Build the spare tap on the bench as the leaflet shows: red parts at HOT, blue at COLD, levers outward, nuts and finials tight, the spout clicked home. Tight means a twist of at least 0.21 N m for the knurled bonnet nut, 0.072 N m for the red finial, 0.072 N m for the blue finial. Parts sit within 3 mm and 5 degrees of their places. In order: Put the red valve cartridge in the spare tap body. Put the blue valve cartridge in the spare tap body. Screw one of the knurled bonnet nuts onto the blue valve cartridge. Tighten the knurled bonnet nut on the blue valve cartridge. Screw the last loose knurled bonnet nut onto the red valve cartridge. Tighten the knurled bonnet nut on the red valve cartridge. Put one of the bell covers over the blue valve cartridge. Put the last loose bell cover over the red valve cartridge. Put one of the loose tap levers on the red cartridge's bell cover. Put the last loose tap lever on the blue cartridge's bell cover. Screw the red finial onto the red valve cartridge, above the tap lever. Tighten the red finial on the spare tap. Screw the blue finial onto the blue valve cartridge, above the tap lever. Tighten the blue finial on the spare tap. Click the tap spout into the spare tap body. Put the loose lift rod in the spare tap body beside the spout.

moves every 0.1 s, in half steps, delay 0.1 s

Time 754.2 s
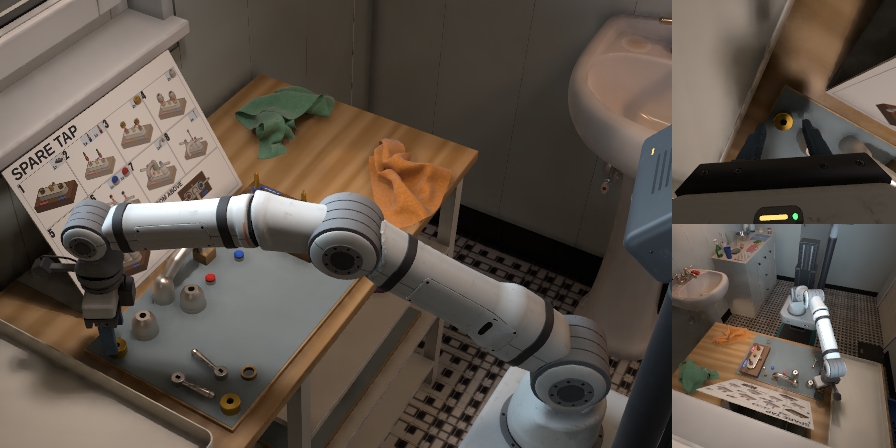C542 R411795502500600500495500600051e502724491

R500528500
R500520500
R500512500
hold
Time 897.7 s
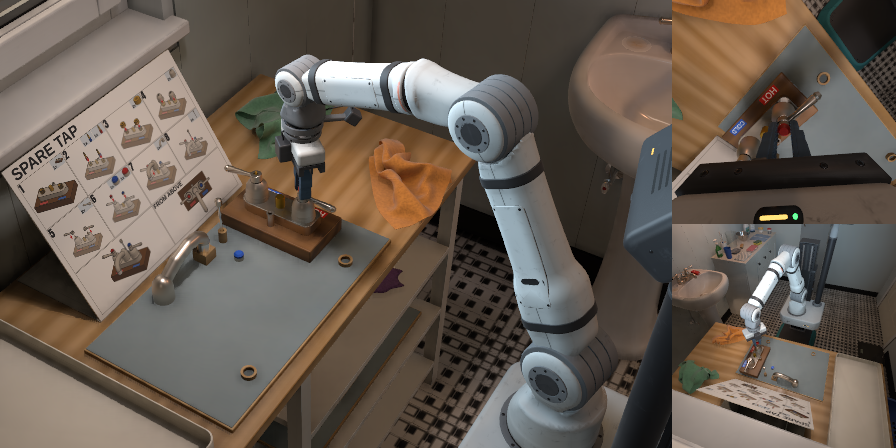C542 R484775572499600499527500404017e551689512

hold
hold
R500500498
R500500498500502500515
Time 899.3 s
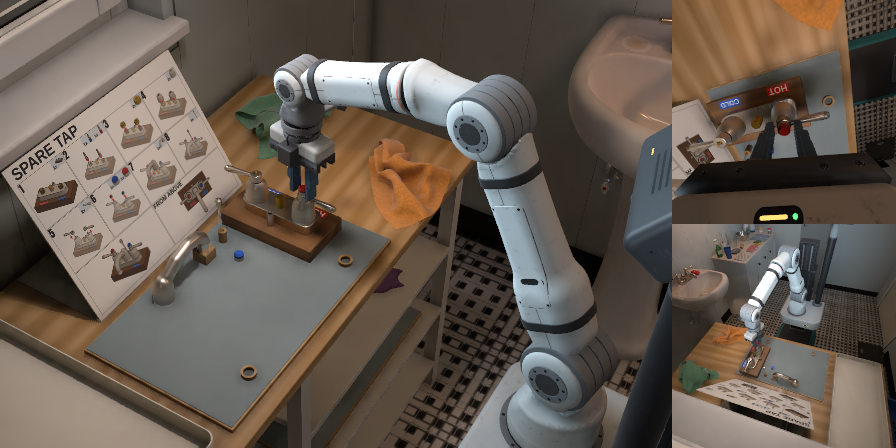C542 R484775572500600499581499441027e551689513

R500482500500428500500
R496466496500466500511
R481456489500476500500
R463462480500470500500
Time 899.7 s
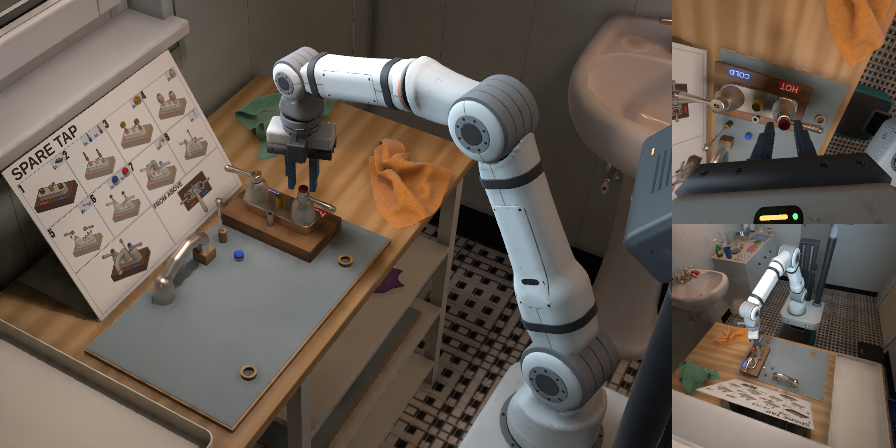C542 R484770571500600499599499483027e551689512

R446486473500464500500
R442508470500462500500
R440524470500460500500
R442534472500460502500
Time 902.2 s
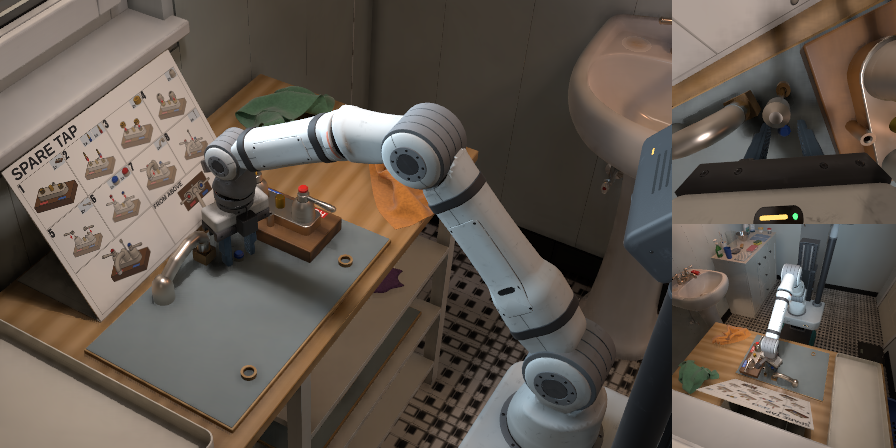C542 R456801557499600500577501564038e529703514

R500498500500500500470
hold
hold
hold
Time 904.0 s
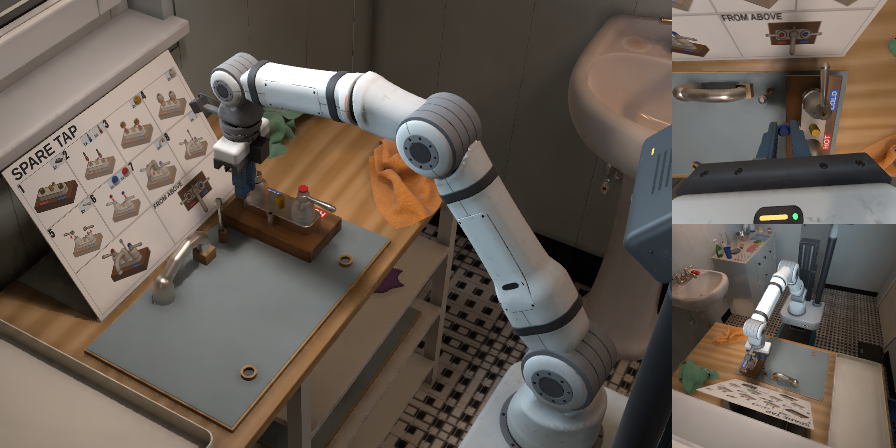C542 R459772572500600499541501591017e534700517

R516478569502466500500
R514500555500472500500
R508518532500484500500
R503522510
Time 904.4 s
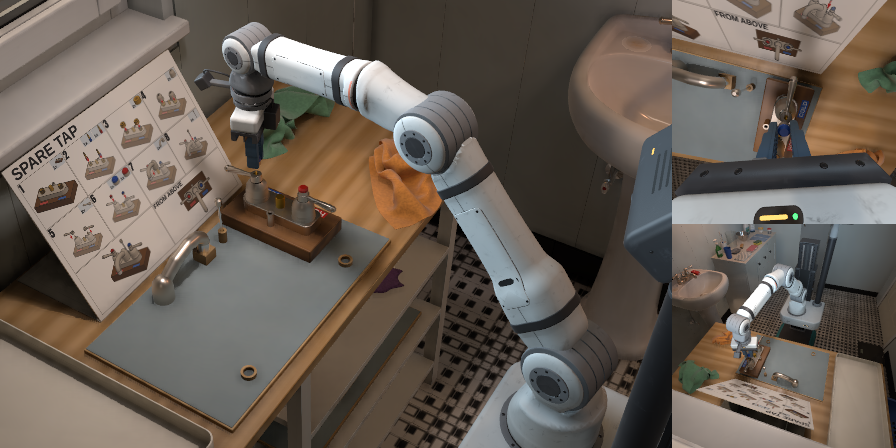C542 R463768585500600499519501598017e534704525

R500516500
hold
R500500500500500500500
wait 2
R500502498500498500500
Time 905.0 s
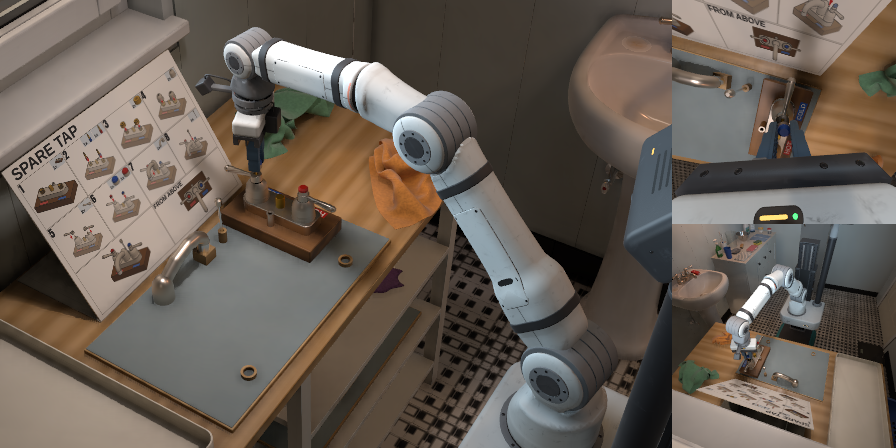C542 R463771586500600500518500598017e534705526

R498504496
R498508498
R498510498
R500510500
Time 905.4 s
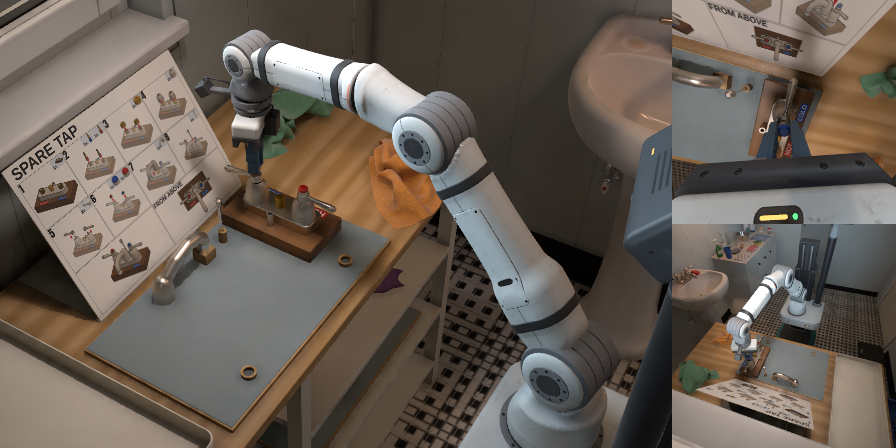C542 R462772585500600500518500598017e534705525

R500508500
R502510500
R500510500
hold
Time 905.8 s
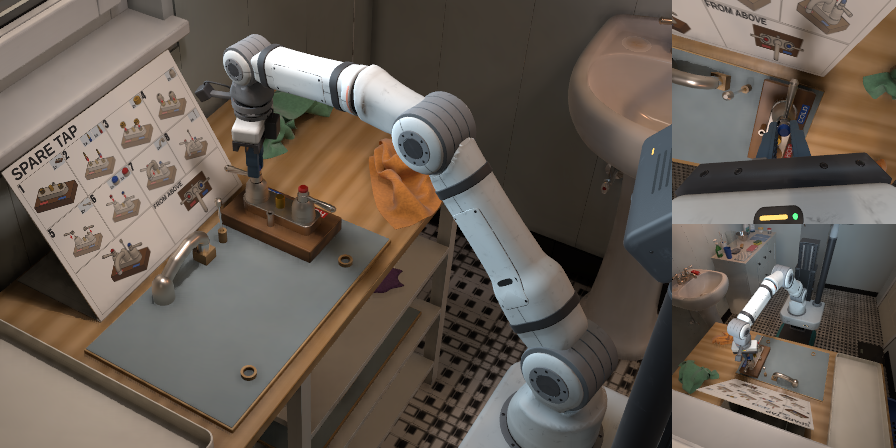C542 R462774585499600500518500598017e534705525

hold
R502504500500542500500
R502504500500586500500
R502504500500606498500
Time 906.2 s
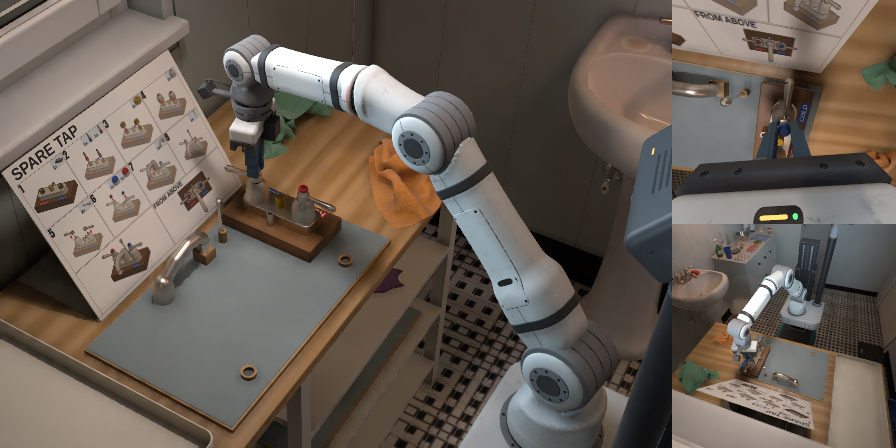C542 R462774585499600500545500589017e534705525

R502504500498608498500
R502504500498608500500
R502504500500608500500
R500504498500608500500
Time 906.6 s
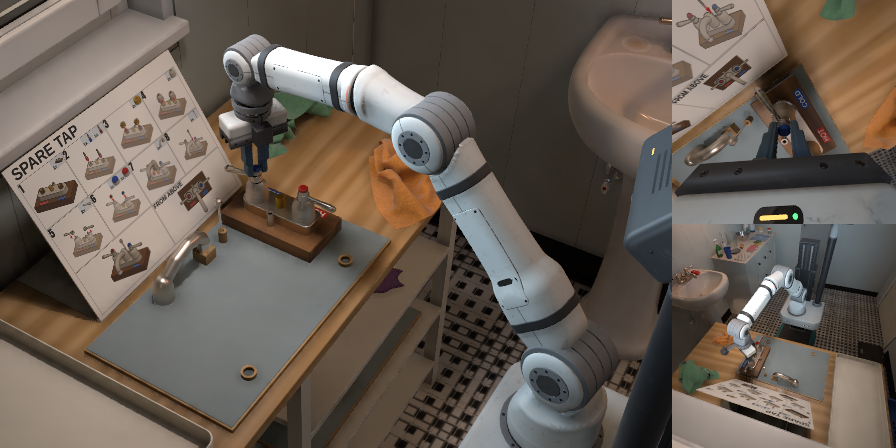C542 R462774585500600500591501542017e534705526

R500504498500608500500
R500504498500608500500
R500504498498608500500
R500504498498608500500
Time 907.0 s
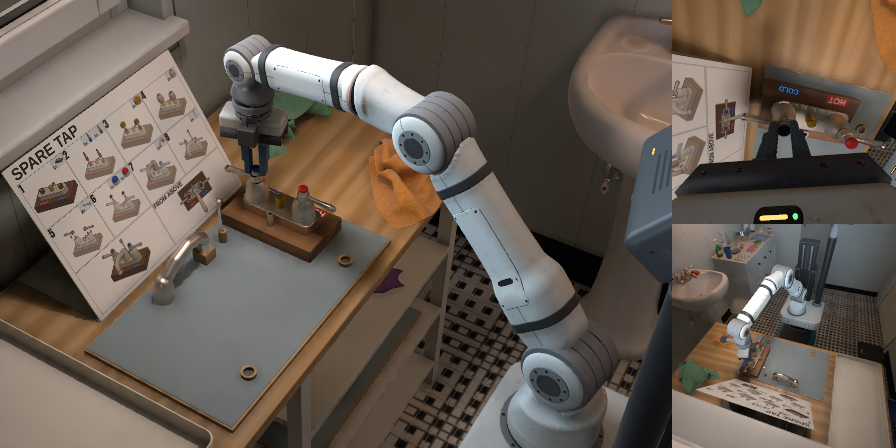C542 R463774585500600500595500468017e534705526

R500504498500608500500
R500504498500608500500
R500504498500608500500
R498504498500608500500
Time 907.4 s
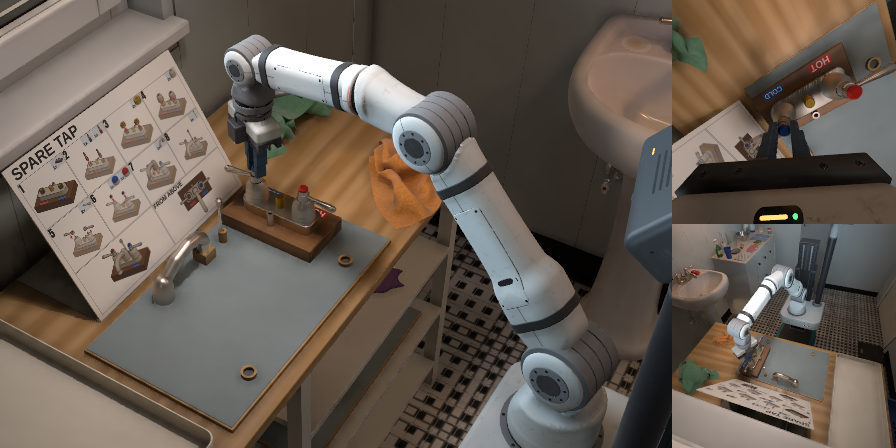C542 R463774585500600500545500411017e534705525

R498504500500608500500
R498504500500608500500
R498504500500600500514
R498504500500566500509
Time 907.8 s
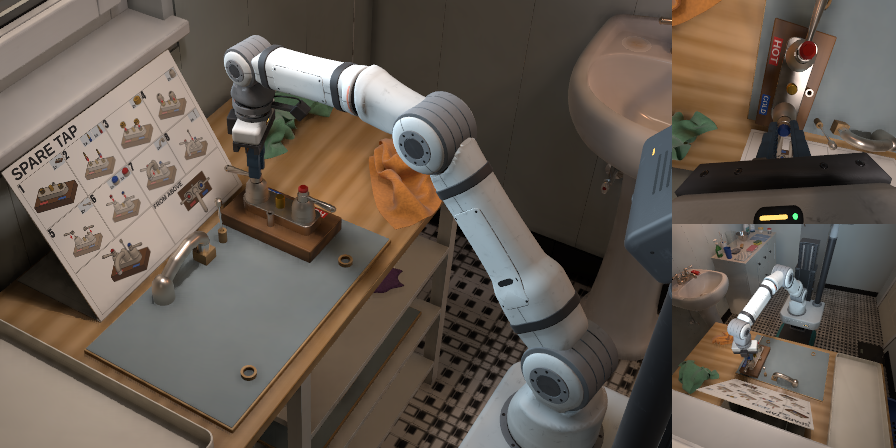C542 R463774585500600500471500404017e534705525

hold
hold
R500500500500494500500
R500498500500456500500
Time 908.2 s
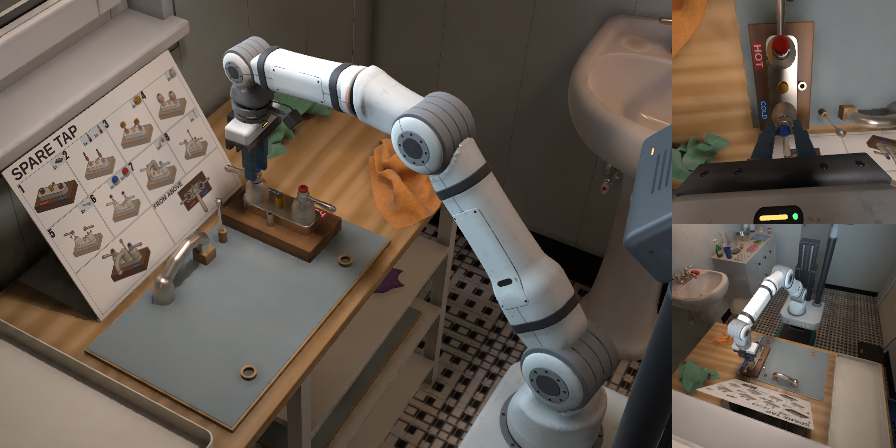C542 R463775585500600500453500412026e534705526

R500500500500412500500
R500498500500390500500
R500498500500386500500
R500500500498386500500
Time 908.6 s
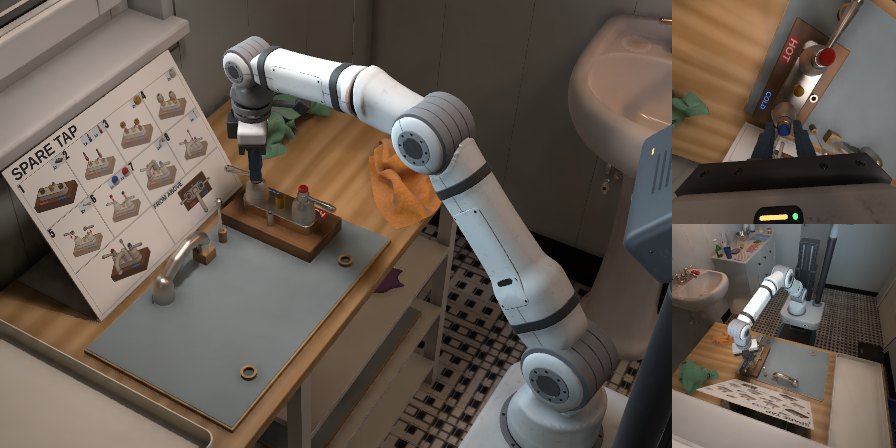C542 R463775585500600500512500401026e533705526

R500500500498386500500
R500500500500386500500
R500498500500386502500
R500498500500386500500
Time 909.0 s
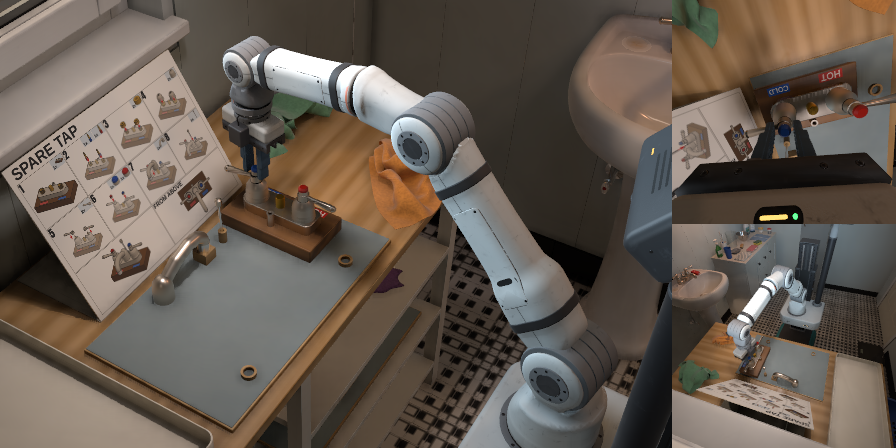C542 R462775585500600500581500442026e533705526

R502500500500386500500
R500500498500384500500
R500500500500384500500
R500500500500386500500
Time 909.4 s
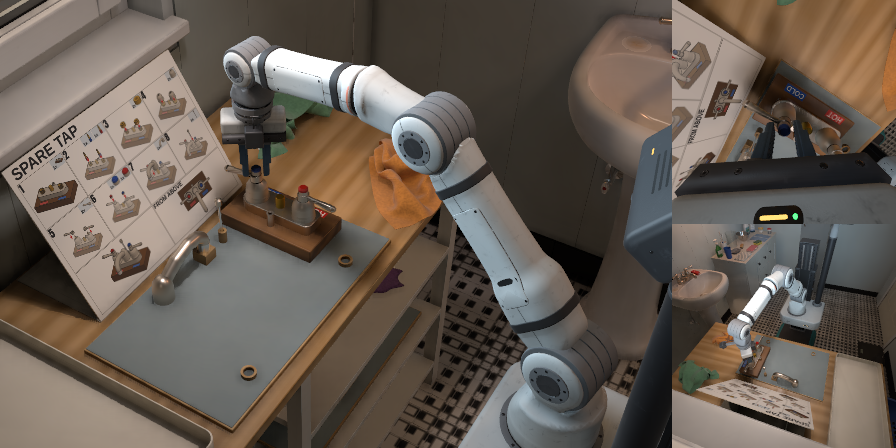C542 R462774585500600500598500520026e534705525

R500500500500386500500
R502498500500386500500
R502500500500386500500
R500500500500386500500
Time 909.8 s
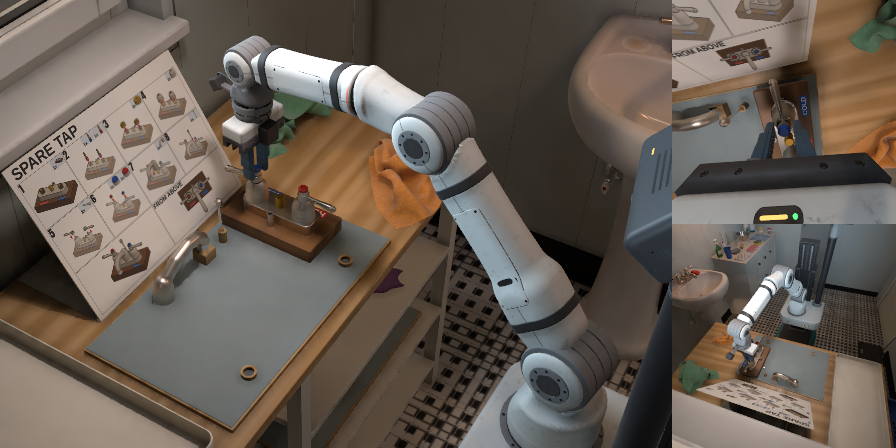C542 R463775585500600500552501585026e534705526

R500500500500386500500
R500500500500386500500
R500500500500386500500
R500498500500386500500
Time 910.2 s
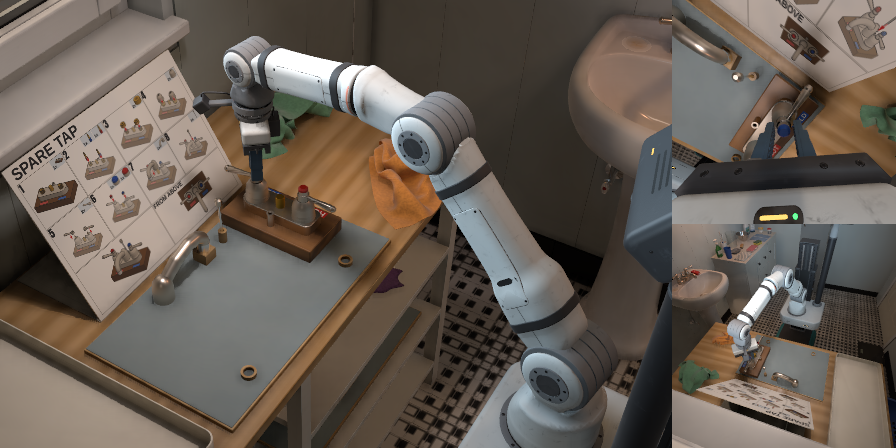C542 R463775585500600499473501596026e534705526

R500500500500386500500
R500500500500386500500
R500500500500386500500
R500498500500386502500
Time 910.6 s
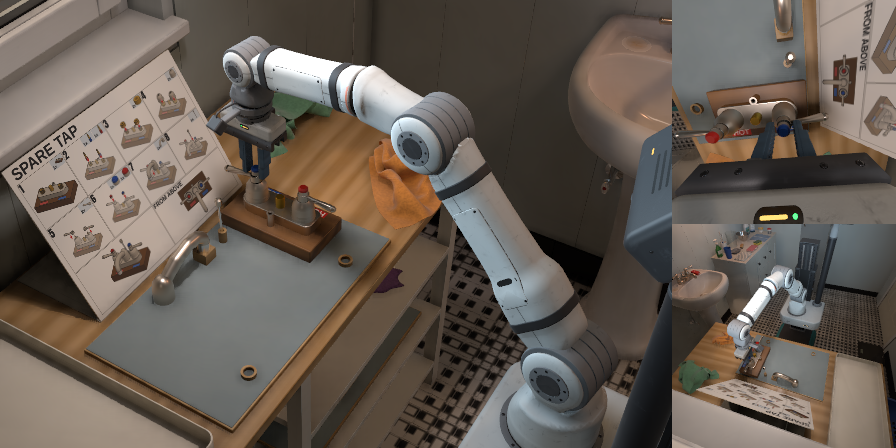C542 R462775585500600499411500546026e533706526

R502498500500384502500
R502498500500384500500
R500500500500394500500
R498500500500432500500
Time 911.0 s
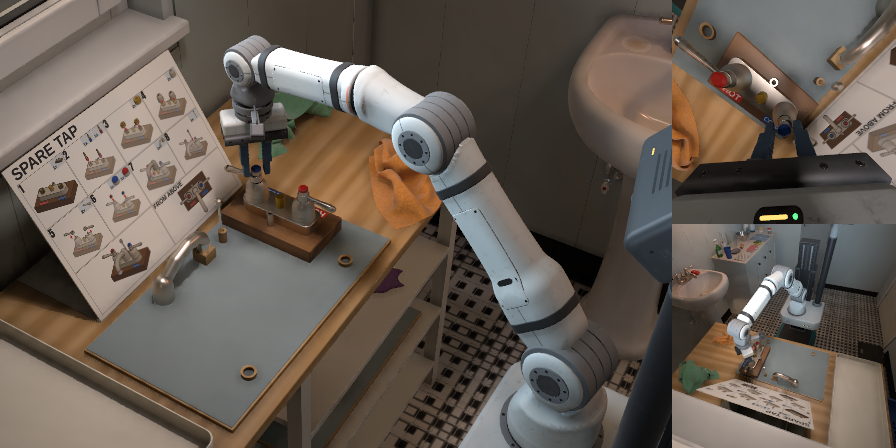C542 R463775585500600499406500466026e534705526

R500500500
hold
R500500500500500500500
hold
R502498500500500500485
hold
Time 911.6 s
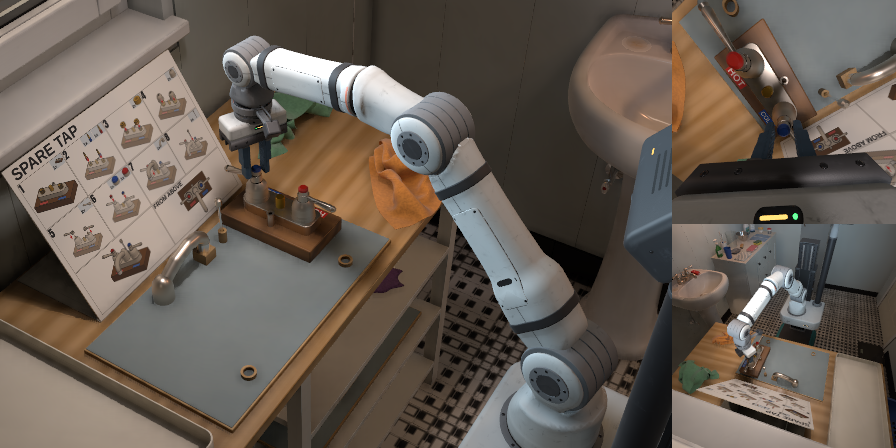C542 R462775585500600499415500447026e533706526

hold
hold
R500500500
hold
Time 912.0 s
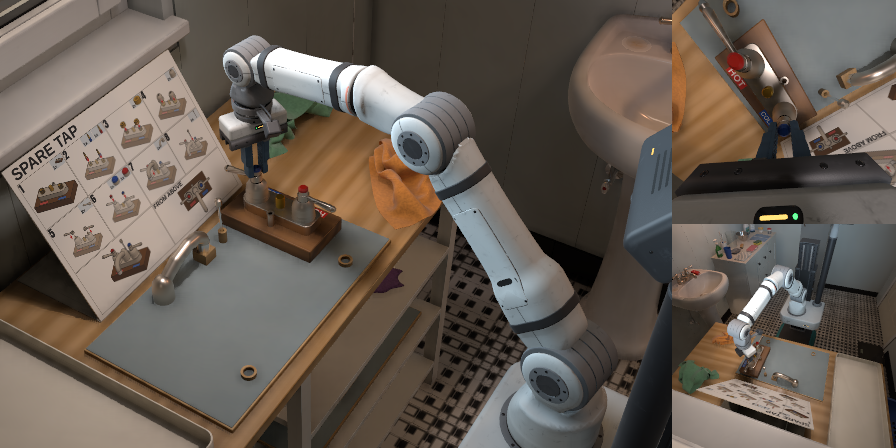C542 R463774585500600499415500447017e533705526

R500500500500508500493
R500500500500546500500
R500500500500586500500
R500500500500608500500
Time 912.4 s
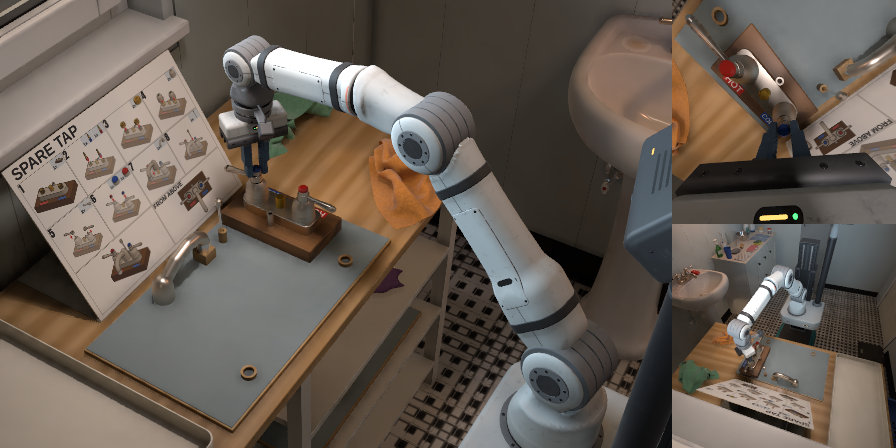C542 R463775585500600499403500476017e533705526

R500500500500614500500
R500500500500616500500
R500500500500614500500
R500500500500614500500
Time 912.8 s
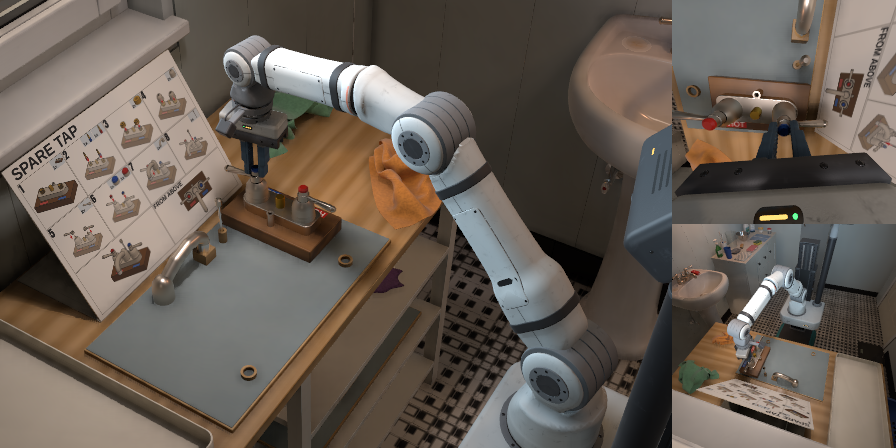C542 R463775585500600499411500546017e534705526

R500500500500614500500
R500500500500614500500
R500500500500614500500
R500500500500614500500
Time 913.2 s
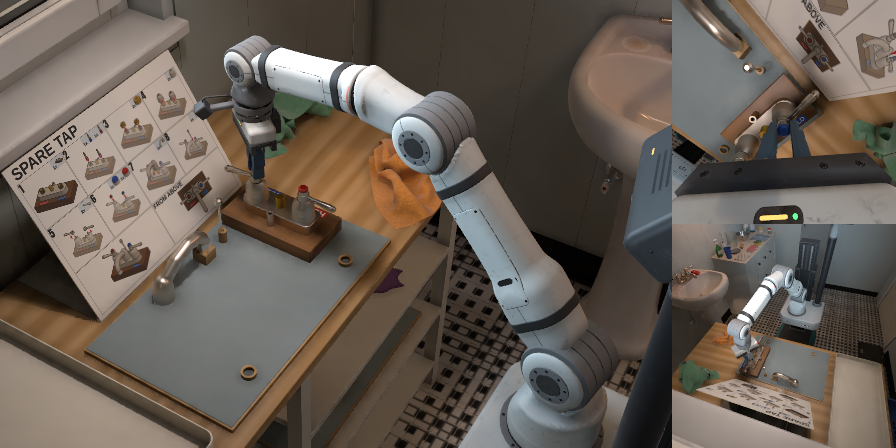C542 R463775585500600499473500596017e534705526

R500500500500614500500
R500500500500614500500
R500500500500616500500
R500500500500616500500
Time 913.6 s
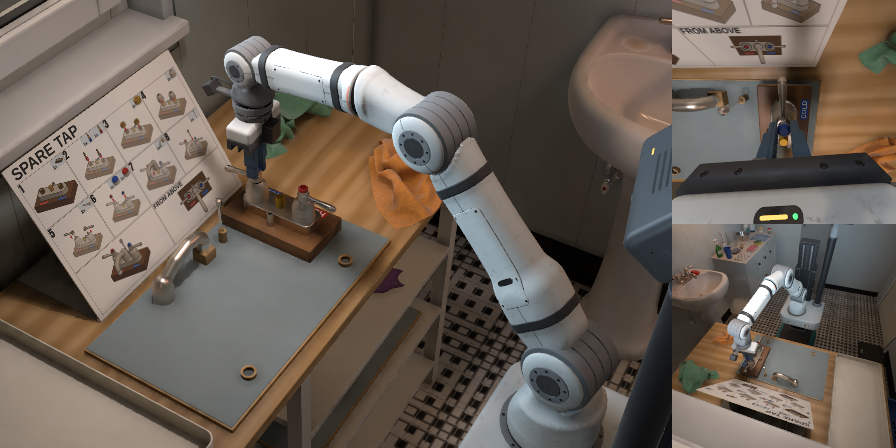C542 R463775585499600500552501585017e534705525

R500500500500614500500
R500500500500614500500
R500500500500614500500
R500500500498614500500
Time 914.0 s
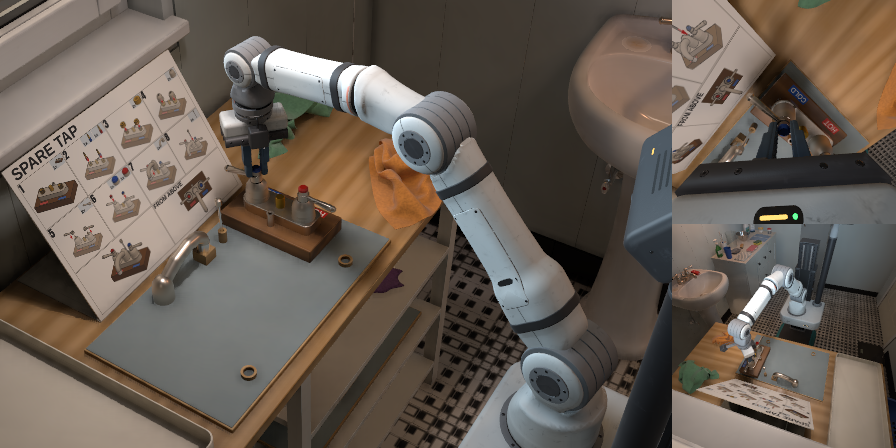C542 R463775585500600500598500520017e534705525

R500500500498614500500
R500500500500614500500
R500500500500614500500
R500500500500614500500
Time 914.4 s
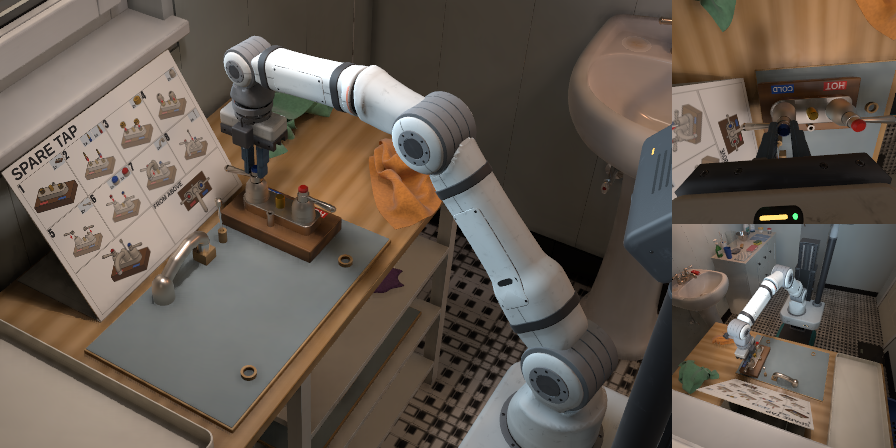C542 R463775585500600500581500442017e534705526

R500500500500614500500
R500500500500616500500
R500500500500616500500
R500500500500614500500
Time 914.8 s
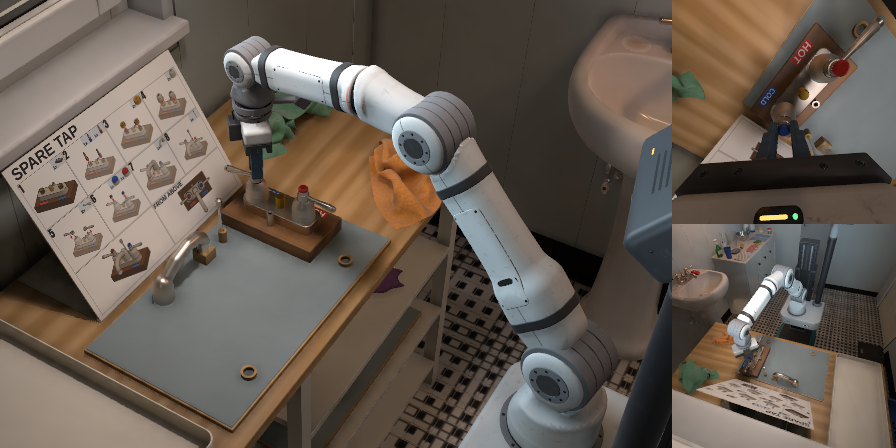C542 R463775585500600500512500401017e534705525

R500500500500606500515
R500500500500568500509
R500500500500528500500
hold
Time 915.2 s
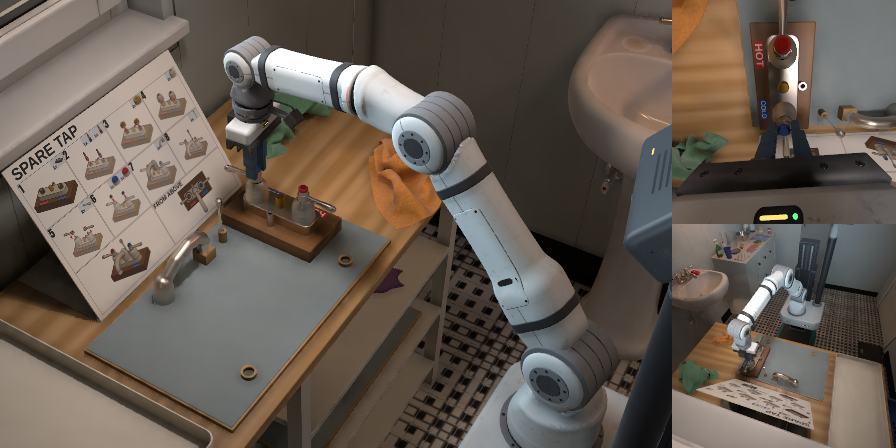C542 R462775585500600500453500412024e534705525

R500498500500492500500
R500498500500452500500
R500500500500412500500
R500500500500390500500
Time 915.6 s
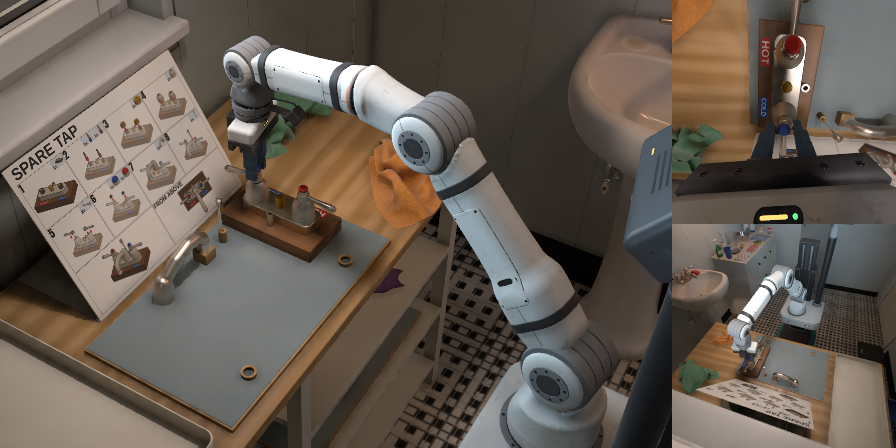C542 R462775585500600500473500404026e534705526

R502500500500386500500
R502500500500386500500
R500500500500386500500
R500500500500386500500
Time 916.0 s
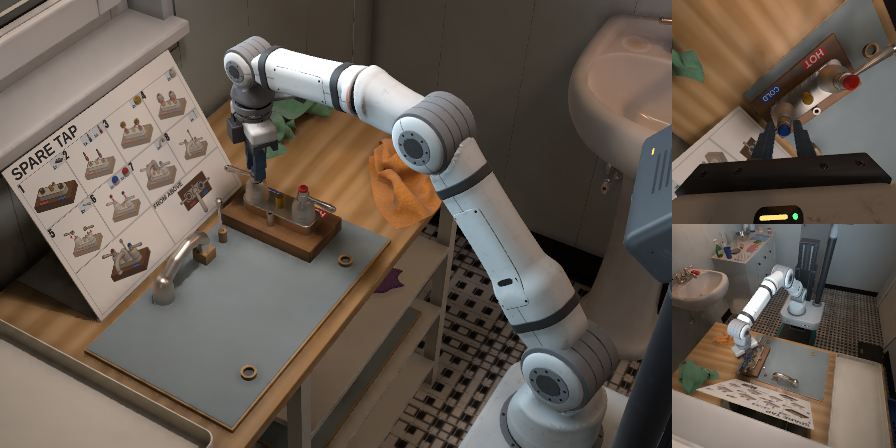C542 R463775585500600500551500414026e534705526

R500498500500386500500
R500498500500386500500
R500500500500386500500
R500500500500386500500
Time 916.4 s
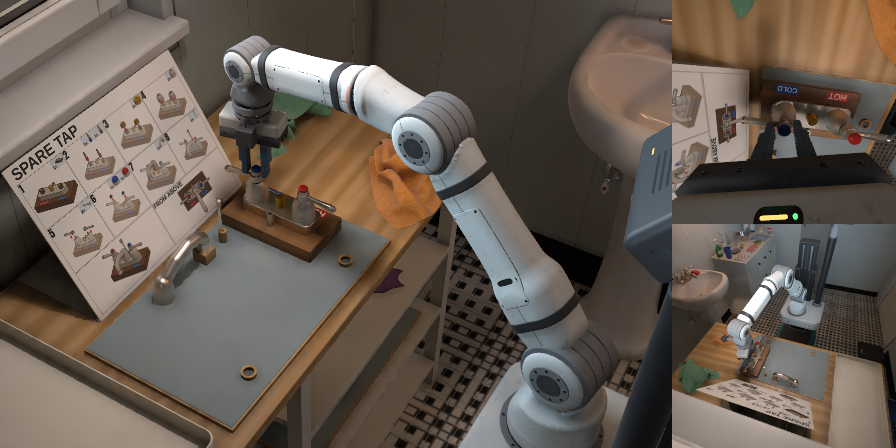C542 R462775585500600500599500489026e534705526

R500498500500386500500
R500498500500386500500
R500500500500386500500
R502500500500384500500
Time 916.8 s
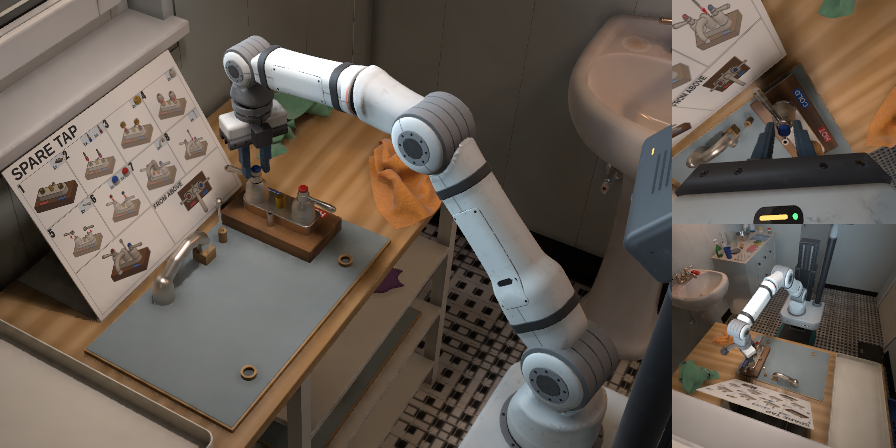C542 R462775585500600500582501557026e534705526

R502500500500392500500
R500500500500432500500
R500500500500474500500
hold
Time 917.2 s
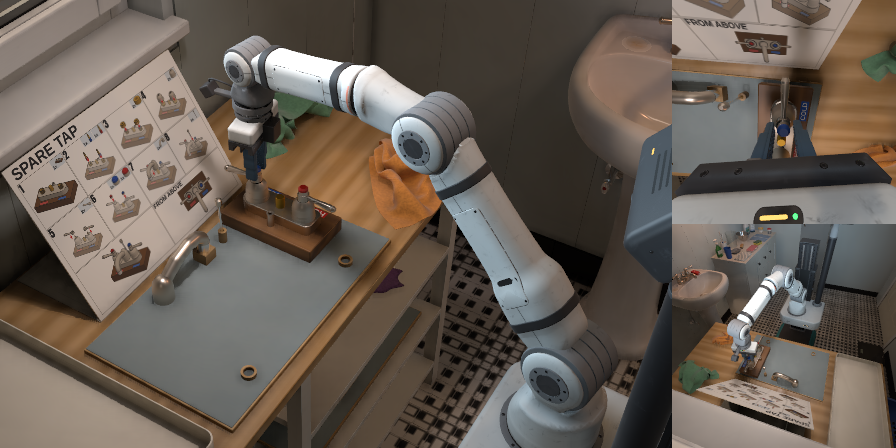C542 R462775585500600499534501594026e534705526

hold
R500498500500454500500
R500500500500408500500
R500500498500388500500
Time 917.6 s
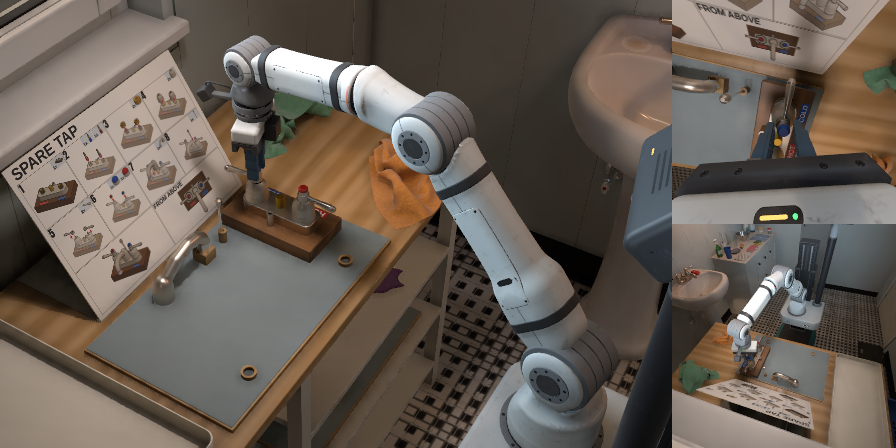C542 R463775585500600499513501599026e534705526

R500500498500386500500
R500498500500386500500
R500498500500386500500
R500500500500386502500
